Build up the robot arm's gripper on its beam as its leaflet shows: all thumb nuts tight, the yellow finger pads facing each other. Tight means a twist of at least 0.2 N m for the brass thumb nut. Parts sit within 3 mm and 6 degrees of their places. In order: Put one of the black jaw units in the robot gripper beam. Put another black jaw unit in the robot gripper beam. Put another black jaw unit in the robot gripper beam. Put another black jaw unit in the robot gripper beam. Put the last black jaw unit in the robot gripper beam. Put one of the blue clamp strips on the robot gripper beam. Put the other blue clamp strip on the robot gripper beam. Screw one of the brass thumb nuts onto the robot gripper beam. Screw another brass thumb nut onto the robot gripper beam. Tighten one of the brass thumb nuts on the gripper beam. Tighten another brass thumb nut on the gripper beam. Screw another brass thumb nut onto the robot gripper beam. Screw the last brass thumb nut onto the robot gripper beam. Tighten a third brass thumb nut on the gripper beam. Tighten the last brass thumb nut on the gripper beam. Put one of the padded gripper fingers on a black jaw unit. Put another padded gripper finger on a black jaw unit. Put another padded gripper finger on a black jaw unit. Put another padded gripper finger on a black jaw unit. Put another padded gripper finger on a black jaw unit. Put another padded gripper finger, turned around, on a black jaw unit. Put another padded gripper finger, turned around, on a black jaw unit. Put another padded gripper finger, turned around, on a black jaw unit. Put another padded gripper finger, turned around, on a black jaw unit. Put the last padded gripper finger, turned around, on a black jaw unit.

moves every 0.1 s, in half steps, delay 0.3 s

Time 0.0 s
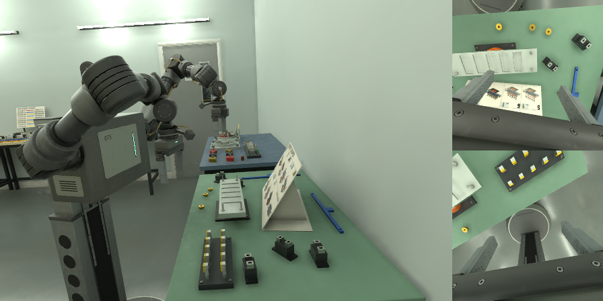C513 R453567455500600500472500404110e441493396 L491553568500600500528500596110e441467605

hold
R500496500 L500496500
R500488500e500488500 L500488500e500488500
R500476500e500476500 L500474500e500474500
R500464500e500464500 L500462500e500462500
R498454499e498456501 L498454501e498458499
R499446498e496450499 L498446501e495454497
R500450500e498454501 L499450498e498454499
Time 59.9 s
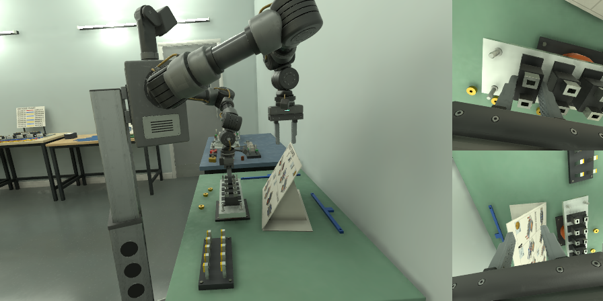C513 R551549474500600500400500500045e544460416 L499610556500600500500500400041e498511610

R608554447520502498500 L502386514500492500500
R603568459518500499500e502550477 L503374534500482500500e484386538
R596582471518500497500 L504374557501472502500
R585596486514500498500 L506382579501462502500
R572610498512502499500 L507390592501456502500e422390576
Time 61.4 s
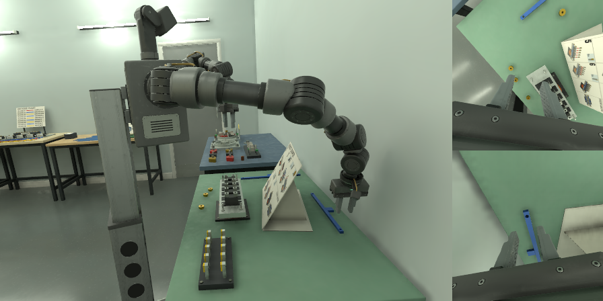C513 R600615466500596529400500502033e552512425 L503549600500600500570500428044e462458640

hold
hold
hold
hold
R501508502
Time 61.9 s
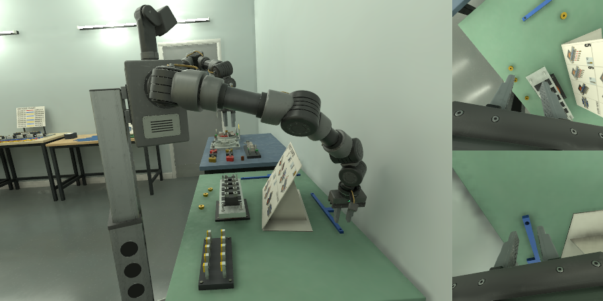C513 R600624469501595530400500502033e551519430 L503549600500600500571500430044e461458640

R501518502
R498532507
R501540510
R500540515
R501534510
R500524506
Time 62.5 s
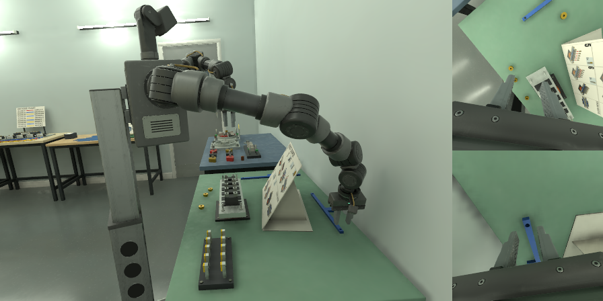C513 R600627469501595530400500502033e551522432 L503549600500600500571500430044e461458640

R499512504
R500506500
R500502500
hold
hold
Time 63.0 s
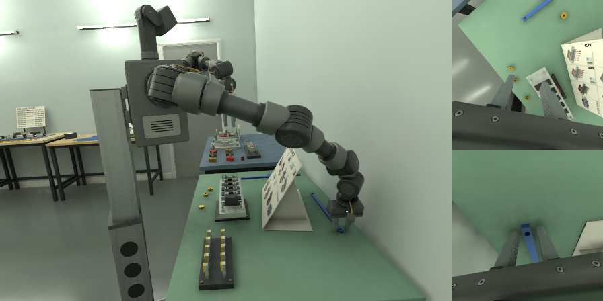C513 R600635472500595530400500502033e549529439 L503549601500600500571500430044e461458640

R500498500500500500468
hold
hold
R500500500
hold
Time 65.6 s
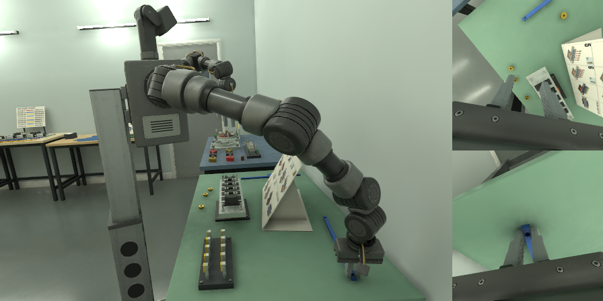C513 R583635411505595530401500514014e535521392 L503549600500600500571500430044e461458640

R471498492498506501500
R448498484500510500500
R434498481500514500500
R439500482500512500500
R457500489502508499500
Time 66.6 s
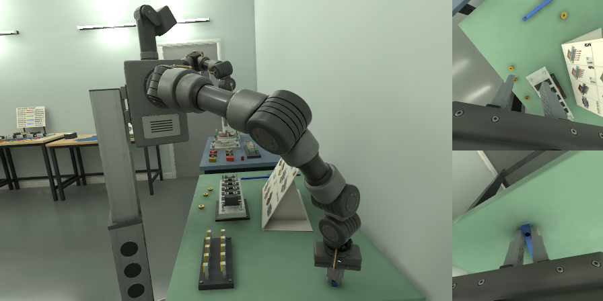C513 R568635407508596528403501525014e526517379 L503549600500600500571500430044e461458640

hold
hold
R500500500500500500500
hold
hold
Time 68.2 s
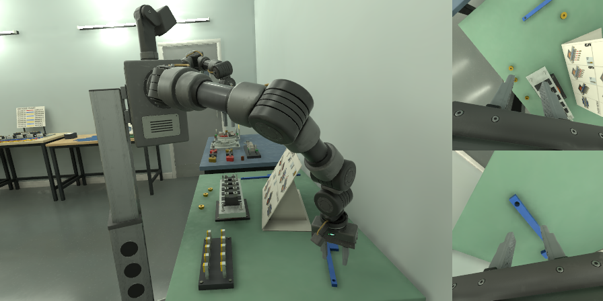C513 R573624417514598517424500564044e528512380 L503549600500600500571500430044e461458640

R526514578497590518500
R522522571498580515500
R514528548499554511500
R508528529500530506500
R503518510501514502500
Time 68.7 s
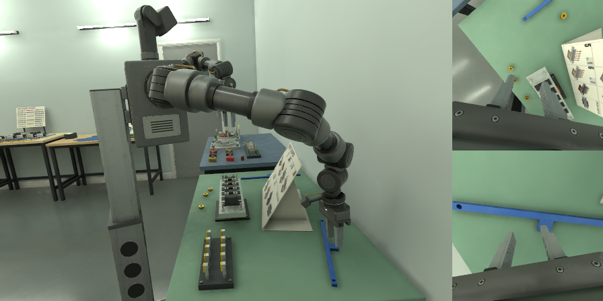C513 R582624439505600501498499600044e543518403 L503549601500600500571500430044e461458640

hold
hold
hold
R501512502
R502526501500498500500
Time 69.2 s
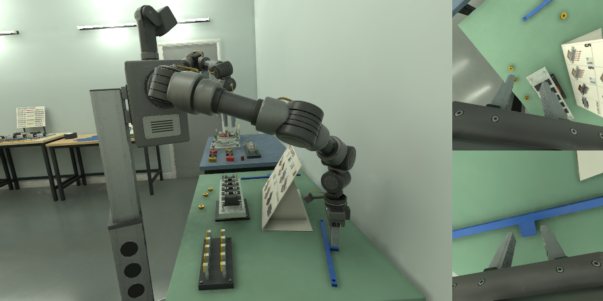C513 R584629446500600500526500597044e546524414 L503549600500600500571500430044e461458640

R501532502
R500530500
R500518500
hold
R500500500
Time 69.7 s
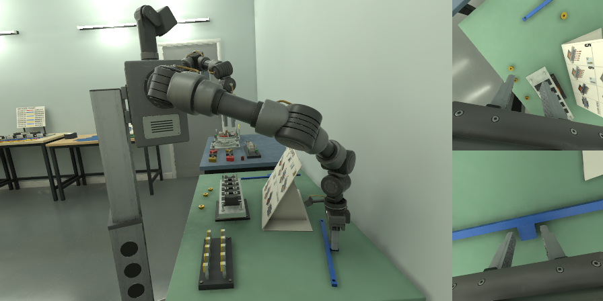C513 R584633446500600500525500597044e546526417 L503549601500600500571500430044e461458640

hold
R499500498500500500460
R500498500500500500460
R500498500500500500460
R500500500500500500460
hold
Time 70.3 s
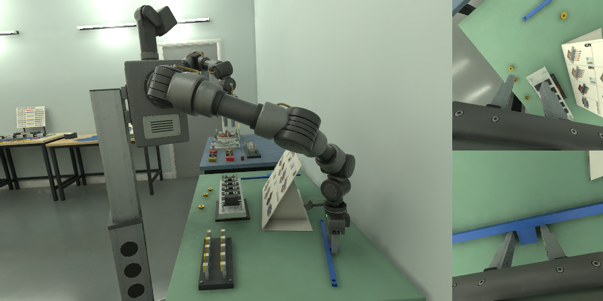C513 R584636446500600500525500597044e545528418 L503549601500600500571500430044e461458640

hold
R500496500
R500476500
R500448500
R499418502
R499392502
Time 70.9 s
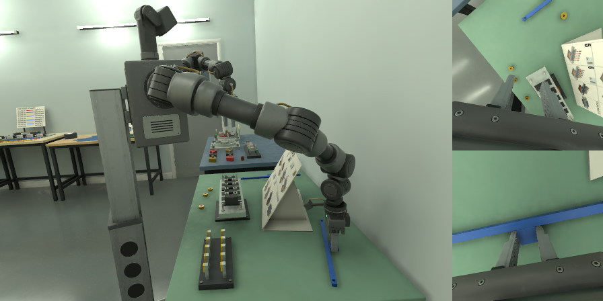C513 R584635446500600500525500597029e545528418 L503549600500600500571500430044e461458640

R499372504e506422463
R500362506500498500500e506418469
R499360511e507414479
R496358516501496502500e506398490 Le500500500
R493358521501494502500e505382503 Le500500500
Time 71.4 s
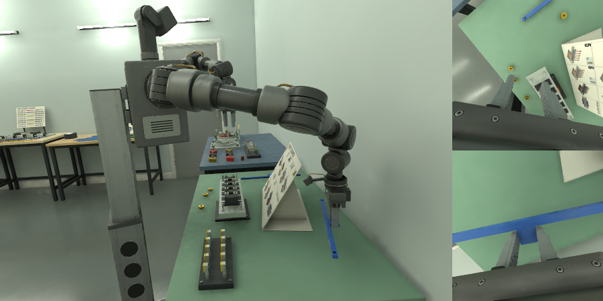C513 R584610447501600500525500597029e546514409 L503549600500600500571500430044e461458640

R490360530500490500500e502370516
R481370543498482501500e500378529
R471380558499470502500e498398536
R448408575499450502500e498416544
R427432587501432502500e497426549
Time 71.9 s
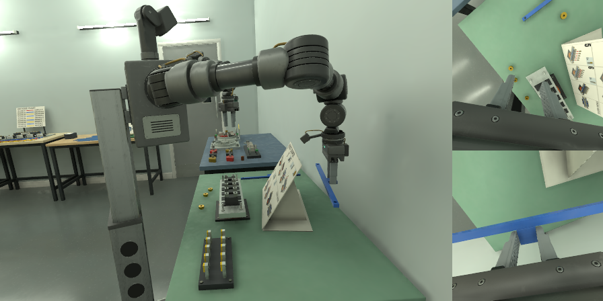C513 R582574452501600500518499598029e547487406 L503549600500600500571500430044e461458640

R406454587501416502500e499442548
R394466582501406502500e501458548
R388476575500402500500e503468553
R384482574500398500500e503470563
R384490576501398502500e503474578
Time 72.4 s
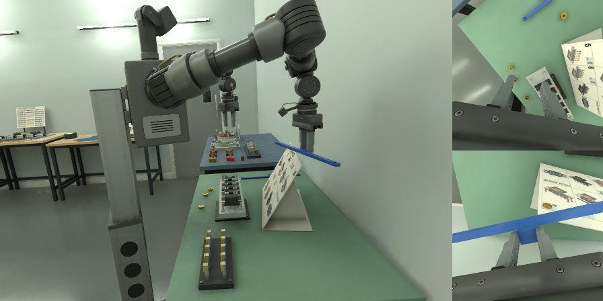C513 R565555472501600500463500593029e546466417 L503549601500600500571500430044e461458640

R383498579499398502500e504478596
R384510583499400502500e505490613
R390522587501404502500e501500629
R394538588501404502500
R401552582501406502500
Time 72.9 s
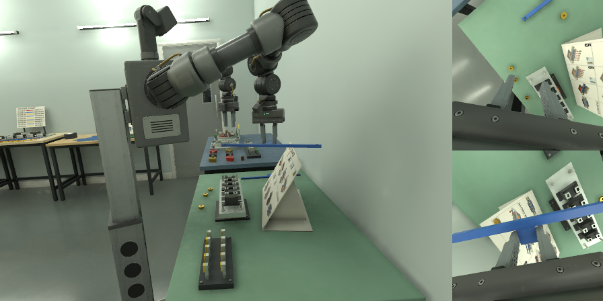C513 R536552492501600500404501528029e547458435 L503549600500600500571500430044e461458640

R403570577501404502500
R407580570501404502500
R410590563500402500500
R414594557500404500500
R419596550500408500500
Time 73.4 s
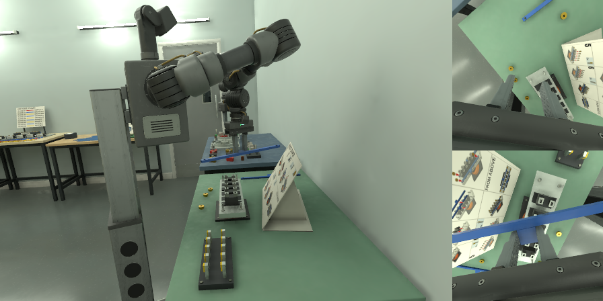C513 R510566513500600500417500445029e546464470 L503549601500600500571500430044e461458640

R427596543501416502500
R443586533501434502500
R462570521502454499500e473578537 Le500500500
R482552509502476499500e487570512
R494538502e496554499
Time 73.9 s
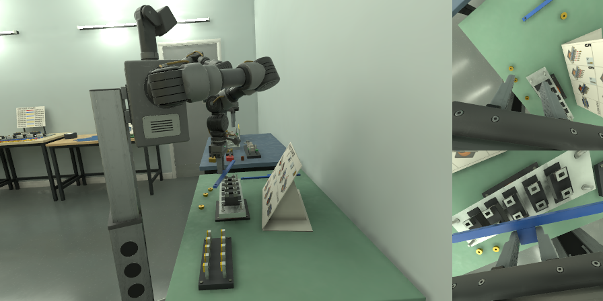C513 R489591527499600500484500401029e536488500 L503549601500600500571500430044e461458640

R500520500
hold
hold
hold
R500502500499498498500
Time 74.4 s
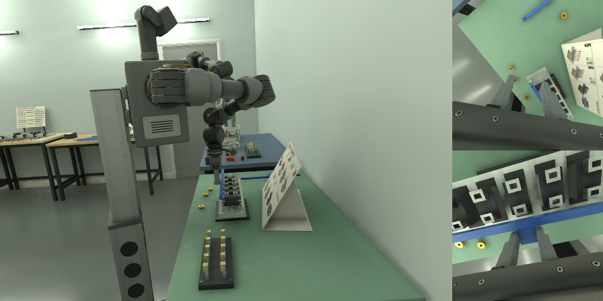C513 R485601529500600500499500400029e533503504 L503549600500600500571500430044e461458640

R502506501499496498500
R502510501
R501514502
R500516500
R499512498
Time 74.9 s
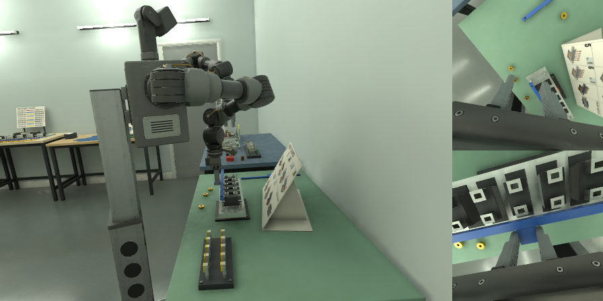C513 R485602529500600500501500400029e532503505 L503549601500600500571500430044e461458640

R500508500
R500504500
hold
hold
hold
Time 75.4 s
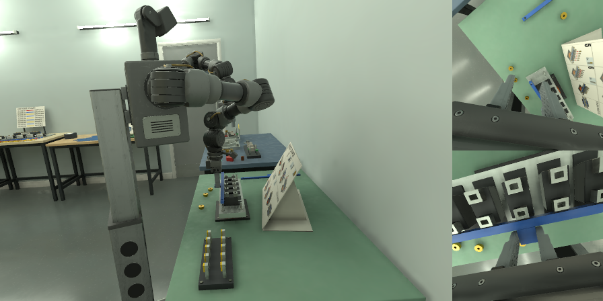C513 R485606529500600500501500400029e532506505 L503549601500600500571500430044e461458640

hold
R498500501
R498502501
R500506500
R499510498
R499510498e502520493
R500510500e502526491
R500510500e503528489
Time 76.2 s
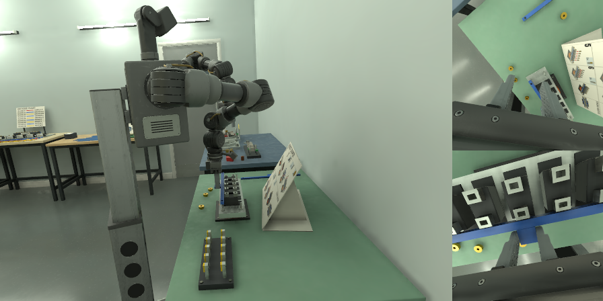C513 R485607529500600500501500400029e532507505 L503549601500600500571500430044e461458640

R500510500e502522491
R500510500500500500500
R500510500
R499510498
R499510498
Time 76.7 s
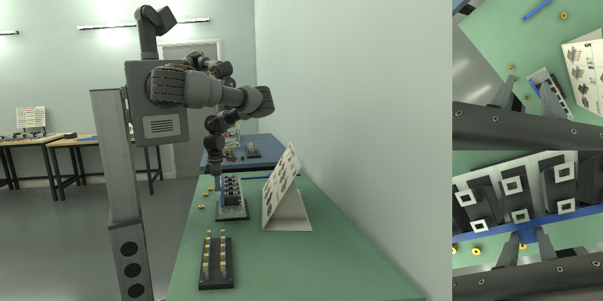C513 R485610529500600500501500400029e532513503 L503549601500600500571500430044e461458640

R500510500
R500508500
R500508500
R500508500
hold
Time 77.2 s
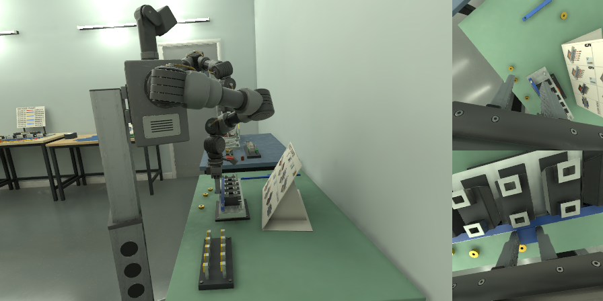C513 R485613529500600500501500400029e532516502 L503549601500600500571500430044e461458640

hold
R500498500
hold
hold
hold
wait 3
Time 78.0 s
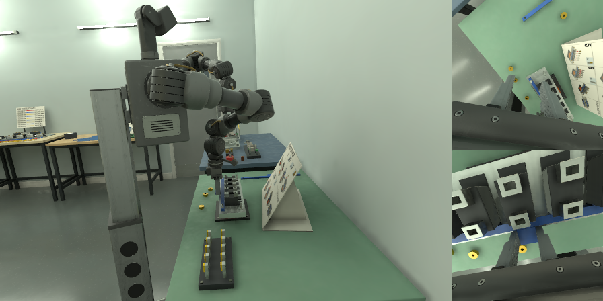C513 R485614529500600500501500400029e532517502 L503549601500600500571500430044e461458640

hold
R500500500500500500514
R500500500500500500513
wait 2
R500496500
R499482498
R503462495500502500500
R513430488500508500500
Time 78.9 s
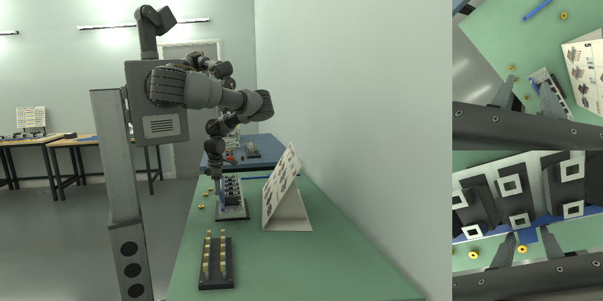C513 R485614529500600500501500400042e532517502 L503549601500600500571500430044e461458640

R525404478500518500500
R544396463500530500500e540390464
R559398450498540501500e544380444 Le500500500
R571406441498548501500e549392417
R575414435498554501500
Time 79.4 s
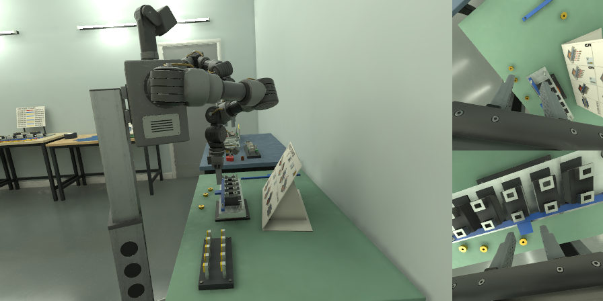C513 R489597526500600501492501400042e536506500 L503549601500600500571500430044e461458640

R580422430500558500500
R584428429500558500500
R587434426500560500500
R587436426498562501500
R589440425498562501500
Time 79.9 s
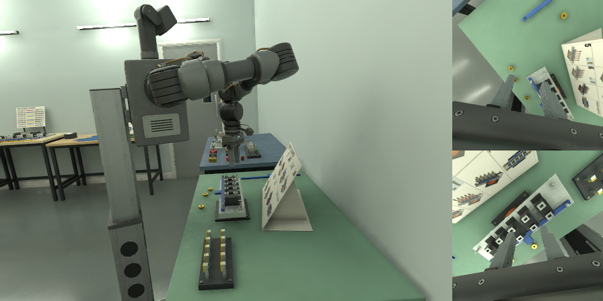C513 R508574510500600500449500414042e548480478 L503549601500600500571500430044e461458640

R589444425500562500500e492456363
R590448423500564500500e482460370
R589450425500562500500e471452390
R584456429500560500500e468460409
R572462440499552498500
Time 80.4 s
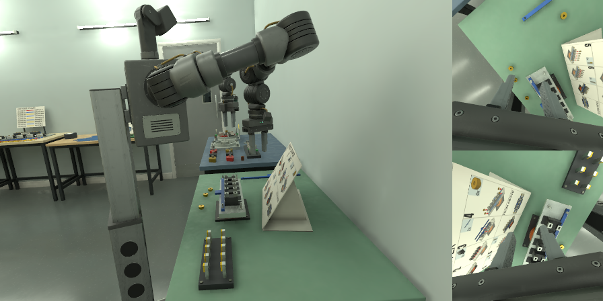C513 R531558491500600500411500455042e551467441 L503549601500600500571500430044e461458640

R552474456498536499500
R534484474498522499500
R516494489
R505498496500504500500
R500500500500500500500
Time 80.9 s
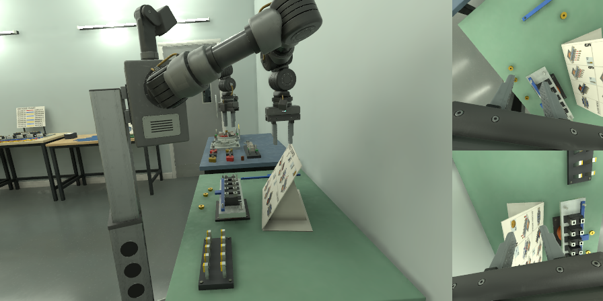C513 R549549475500600500400500498042e545459418 L503549600500600500571500430044e461458640

hold
R498500501 B500500499
B500500491
B500500476
B500500459
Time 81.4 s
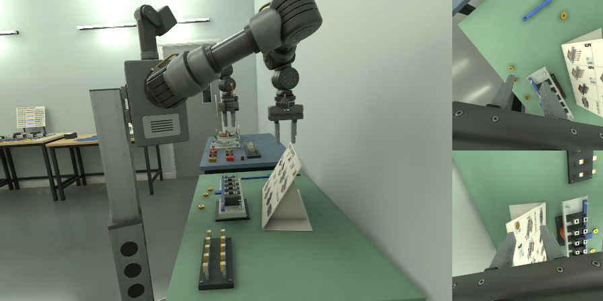C513 R550549474500600500400500500042e544459417 L503549600500600500571500430044e461458640

R500502494 L503498495 B500500446
B500500436
R500500494 L502498493 B500500431
L499498496502502499500 B500500429
R498498501 L498500501 B500500429
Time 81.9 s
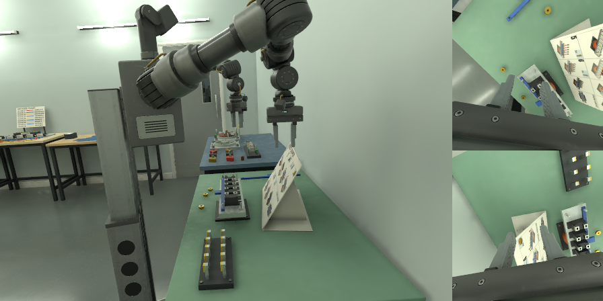C513 R546549458500600500401500513042e535459404 L516549589500600499562500421044e476458635

L499500502500500500500 B500500436
B500500446
B500500459
R501500504 B500500474
L499500504 B500500488
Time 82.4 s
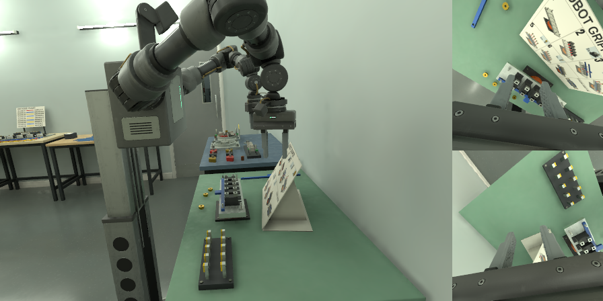C513 R532549428500600500407500537042e507459378 L535549562500600500540500408044e509458617

R502498508 L498500507 B496500487
R501498504 B491500472
R496498499 B486501454
L493496491 B483501442
R491500490 L495496489 B481501438
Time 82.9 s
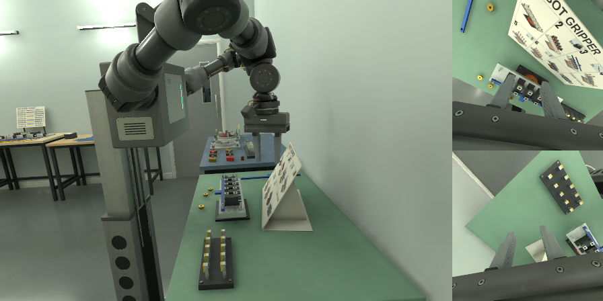C513 R525549420500600500411500545042e495459371 L540549553500600500532500405044e519458608

B482501442
B485501453
B490500471
B496500489
R510500506 L504502507
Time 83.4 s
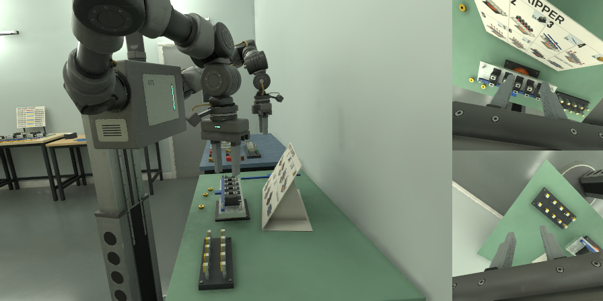C513 R496549400500600500422500563042e459459360 L538548528500600500511500401044e530458588

R509502502 L505502503
hold
hold
hold
hold
